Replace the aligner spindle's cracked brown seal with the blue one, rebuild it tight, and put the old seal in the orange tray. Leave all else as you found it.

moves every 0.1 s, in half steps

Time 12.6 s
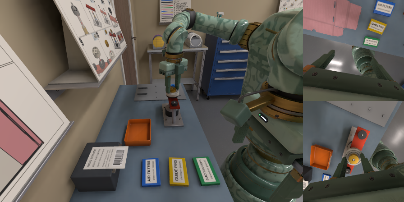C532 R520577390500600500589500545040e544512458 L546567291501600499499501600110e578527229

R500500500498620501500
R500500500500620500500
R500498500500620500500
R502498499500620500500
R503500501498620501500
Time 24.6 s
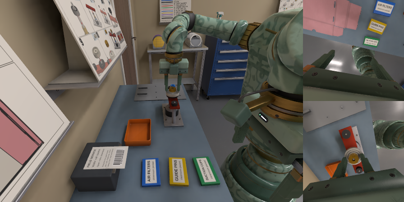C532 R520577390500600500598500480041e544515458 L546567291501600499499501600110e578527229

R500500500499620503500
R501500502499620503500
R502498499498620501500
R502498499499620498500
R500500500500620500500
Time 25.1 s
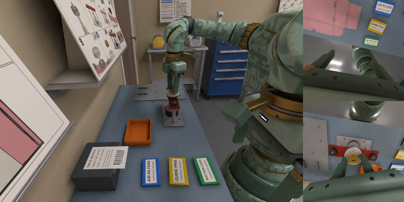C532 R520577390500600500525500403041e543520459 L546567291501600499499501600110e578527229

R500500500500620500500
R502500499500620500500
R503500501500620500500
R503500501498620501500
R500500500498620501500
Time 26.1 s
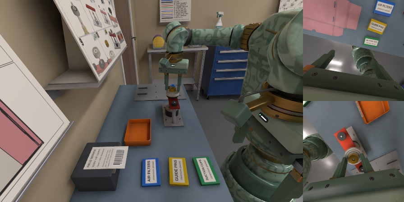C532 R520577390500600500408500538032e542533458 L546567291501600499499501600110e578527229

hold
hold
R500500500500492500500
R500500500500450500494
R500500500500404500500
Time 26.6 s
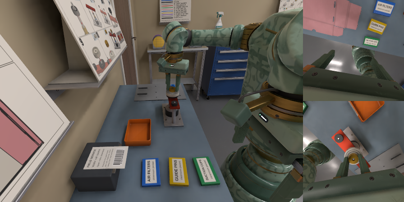C532 R520577390500600500406500535029e542533458 L546567291501600499499501600110e578527229

R501500502500384500500
R501500502500380500500
R501500502503380501500
R501500502503380501500
R500500500501380502500
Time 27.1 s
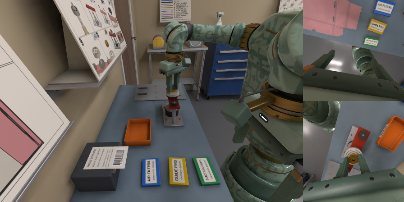C532 R520577390500600500426500432029e543525459 L546567291501600499499501600110e578527229

R500500500500380500500
R501500502502380499500
R501500502501380502500
R500500500501380502500
R500500500503380501500
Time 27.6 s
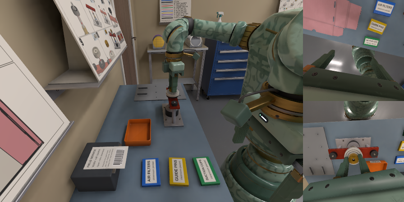C532 R520576390500600500528500404029e543519459 L546567291501600499499501600110e578527229

R500500500502380499500
R500500500502380499500
R500500500503380501500
R500500500501380502500
R500500500500378500500
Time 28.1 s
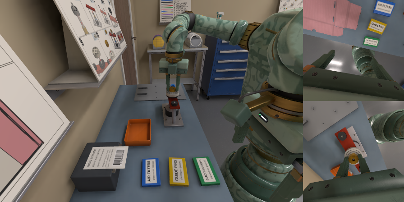C532 R520576390500600500599500483029e544514458 L546567291501600499499501600110e578527229

R500500500502378499500
R502500499503380501500
R502500499501380502500
R502500499500380500500
R502500499502380499500
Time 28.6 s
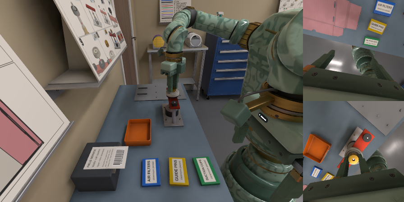C532 R520576390500600500558500582029e545509457 L546567291501600499499501600110e578527229

R503500501502380499500
R503500501502388499500
R503500501502430499500
R503500501502474499500
hold
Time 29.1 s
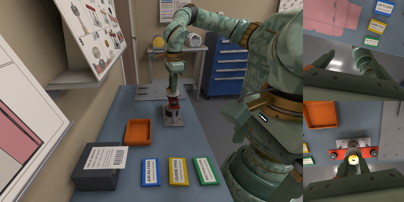C532 R520576390500600500485500599029e545507457 L546567291501600499499501600110e578527229

hold
R503500501500500500514
R503500501500500500512
hold
hold
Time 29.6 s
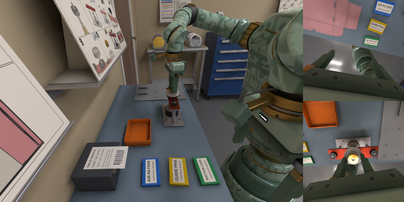C532 R520577390500600500485500599041e545507457 L546567291501600499499501600110e578527229

R500498500502510499500
R500498500500550500500
R500498500500594500500
R501500502500616500500
R500500500498620501500
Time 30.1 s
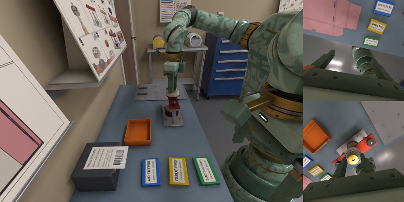C532 R520576390500600500551500586041e545509457 L546567291501600499499501600110e578527229

R502500499498622501500
R502498499498622501500
R500498500500620500500
R500500500500620500500
R502500499500620500500
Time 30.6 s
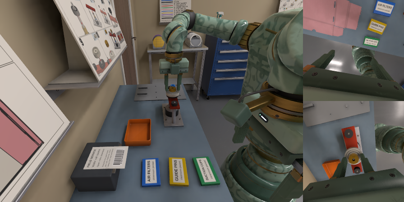C532 R520576390500600500600500491041e544513458 L546567291501600499499501600110e578527229

R502500499499620503500
R501500502499620503500
R501500502498620501500
R500498500500620500500
R502500499500620500500
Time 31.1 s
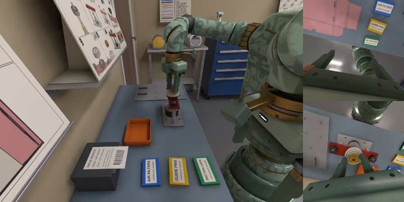C532 R520576390500600500535500407041e543518458 L546567291501600499499501600110e578527229

R502500499498620501500
R500500500498620501500
R500498500500620500500
R502500499500620500500
R502500499500620500500
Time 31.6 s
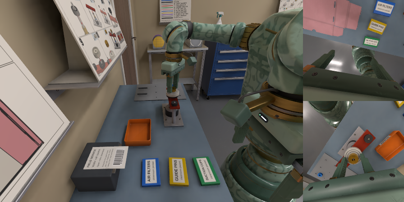C532 R520576390500600500431500427041e543524459 L546567291501600499499501600110e578527229

R501500502498620501500
R500500500498620501500
R502500499500620500500e496534495
R502498499500620500500
R500500500500612500479
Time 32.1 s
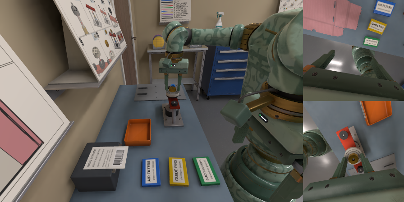C532 R520576390500600500404500530041e542532458 L546567291501600499499501600110e578527229

R500500500500570500500
R502500499500526500500
hold
R500498500500490500500
R500498500500448500500
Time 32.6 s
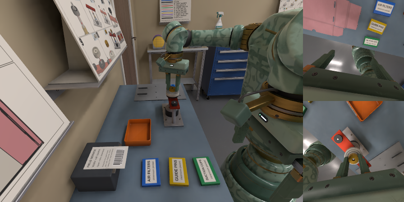C532 R520576390500600500410500543029e542534457 L546567291501600499499501600110e578527229

R500498500500406500500
R500498500500384500500
R500498500500380500500
R501498502501380502500
R501498502501380502500
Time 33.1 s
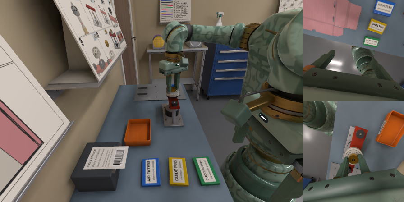C532 R520576390500600500419500441028e542527459 L546567291501600499499501600110e578527229

R501498502503380501500
R500498500503380501500
R500498500502380499500
R500498500500380500500
R501498502500380500500
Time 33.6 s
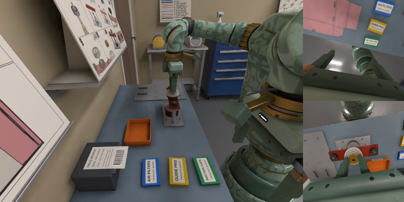C532 R520576390500600500518500402028e543520459 L546567291501600499499501600110e578527229

R501498502503380501500
R500498500503380501500
R500498500502380499500
R500498500502380499500
R500498500501380502500
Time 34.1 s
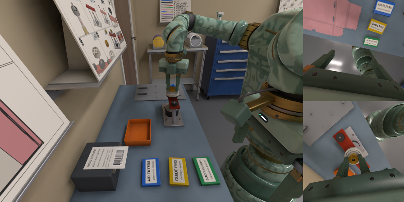C532 R520576390500600500596500472028e544515458 L546567291501600499499501600110e578527229

R500498500501378502500
R500498500500378500500
R502498499503380501500
R503498501503380501500
R502496499500380500500
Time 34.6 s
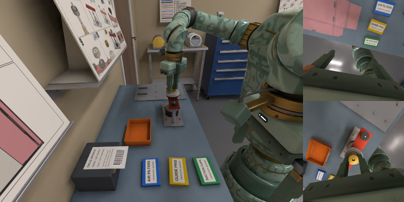C532 R520576390500600500566500575028e545510457 L546567291501600499499501600110e578527229

R503496501500380500500
R500496500502380499500
R500496500502388499500
R502496499502430499500
R503498501500474500500
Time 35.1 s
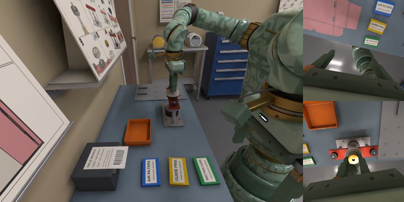C532 R520576390500600500486500599028e545507456 L546567291501600499499501600110e578527229

hold
hold
R500492500
R500484500
R502476499
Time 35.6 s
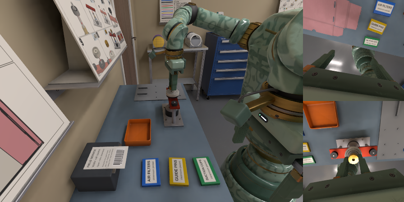C532 R520574390500600500485500599028e546506457 L546567291501600499499501600110e578527229

R501472504
R493472526500506500500
R484480552500512500500
R473500579500518500500
R466520599500522500500
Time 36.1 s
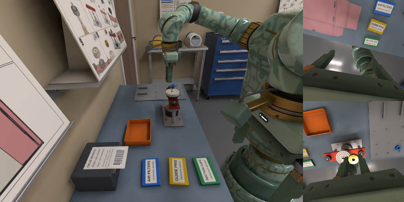C532 R516570403500600500495500600028e551505464 L546567291501600499499501600110e578527229

R464534609500524500500
R464542611503524501500
R464548609503524501500
R464552609500524500500
R465556606500524500500
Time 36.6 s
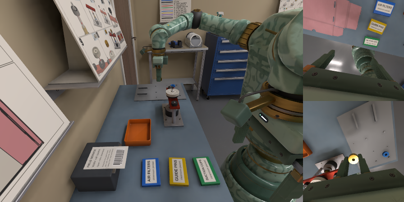C532 R506583432501600499518501598028e560513477 L546567291501600499499501600110e578527229

R464560605503524501500
R466564599503524501500
R468566592501524502500 L502500499
R475564572501520502500
R483560550501516502500
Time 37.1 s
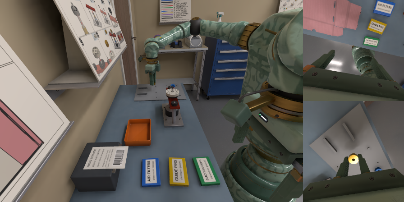C532 R498600456501600500537500593028e562523481 L546567291500600499499501600110e578527228

R492548524
R496536506
R499524498
R499516498
R502510499
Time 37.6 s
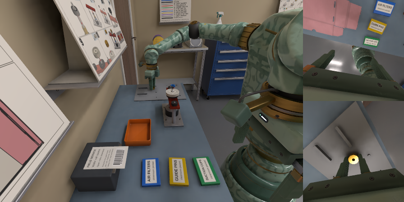C532 R497608457500600500539500592028e561527481 L546567291501600499499501600110e578527229

hold
R500500500
hold
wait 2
R502498499500500500515
R502498499500500500512
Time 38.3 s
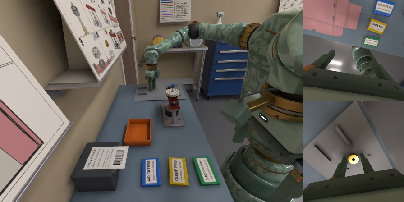C532 R497609457500600500539500592043e561528481 L546567291501600499499501600110e578527229

R502494499
R500486500
R500478500
R502470499500500500504
R506456489500496500500
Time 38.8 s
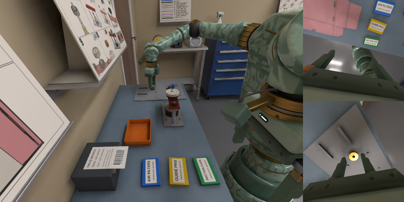C532 R497603457500600500539500592044e562526481 L546567291501600499499501600110e578527229

R511440474500492500508
R519430450500488500500e506462500
R526426425500486500508e499456492
R532430408500484500500
R537436397499484498508
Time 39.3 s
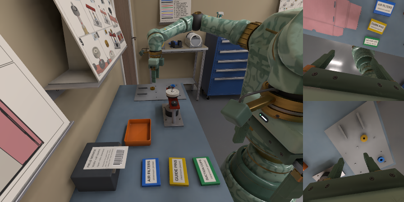C532 R504585439499600500527500596068e563516480 L546567291501600499499501600110e578527229

R539444392499482498500
R538448390499482498500
R539454388499484498500
R541458385499484498500
R541466385499482498500
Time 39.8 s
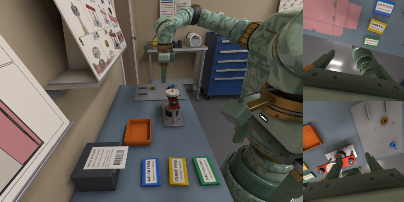C532 R514572410499600500512500599068e555508470 L546567291501600499499501600110e578527229

R539476386499482498506
R536496400499484498500
R527516422498488501497
R515532457498494501500
R505538485
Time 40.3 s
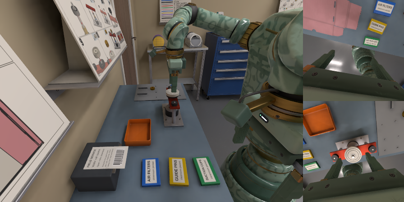C532 R520575390500600501501499600071e546506457 L546567291501600499499501600110e578527229

R501536497
R502528499
R500518500
R501510502
R501506502
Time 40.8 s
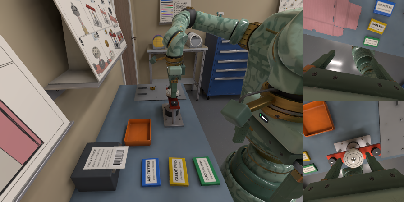C532 R520581390500600500501500600071e544510457 L546567291501600499499501600110e578527229

R502502499500500500476
hold
R500498500
hold
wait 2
R502486499
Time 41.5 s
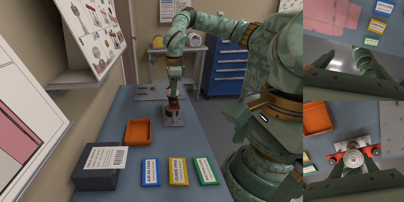C532 R520581390500600500501500600057e544510457 L546567291501600499499501600110e578527229

R502472499
R502458499
R500448506
R495450532
R490464562
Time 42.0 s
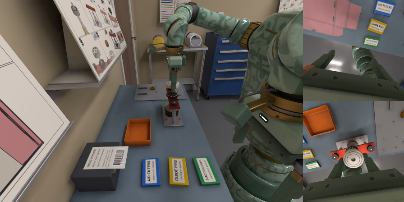C532 R520570393500600500501500600057e547505459 L546567291501600499499501600110e578527229

R486494589500502500500
R483522604
R482542606500502500500
R482554602
R484564595502504499500
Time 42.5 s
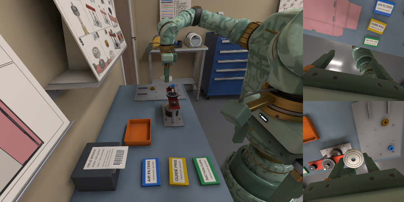C532 R515577419500600499503501600057e559510476 L546567291501600499499501600110e578527228

R485574588
R485582577
R489588565501502502500
R494584543
R496572523501502502500
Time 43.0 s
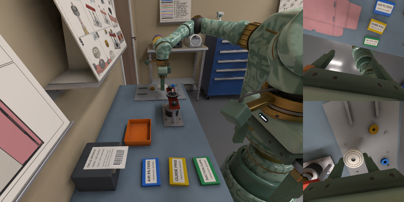C532 R512598437500600500505500600057e564521482 L546567291501600499499501600110e578527228

R498554507
R500538500e491510495
R500524500
R500514500
R500508500
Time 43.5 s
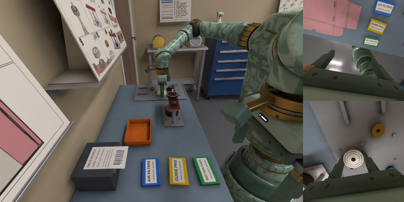C532 R512609438500600500506500600057e562525482 L546567291501600499499501600110e578527229

R500504500
hold
hold
R500498500
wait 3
R502500499500500500514
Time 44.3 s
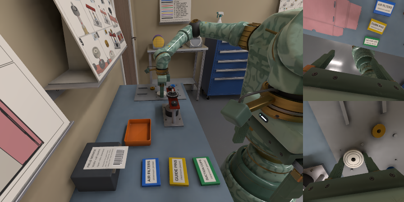C532 R511609438500600500505500600057e562525481 L546567291501600499499501600110e578527229

hold
R502502499
R502496499
R502488499
R502478499
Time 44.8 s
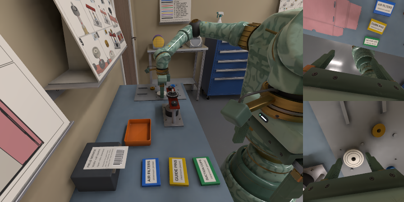C532 R512608438500600500505500600071e562525482 L546567291501600499499501600110e578527229

R500470500500500500503
R503456490500516500500
R505442474500540500495
R510428449500562500500
R516422425500578500500
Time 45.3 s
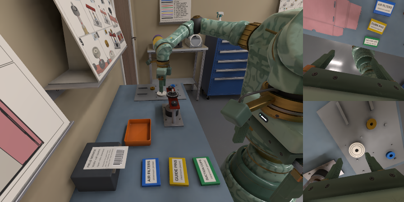C532 R512595432499600500532500595069e562520481 L546567291501600499499501600110e578527229

R519422406499586498500
R520426398497590499500
R521432395497590499500
R522438392498590501503
R521454391500590500500
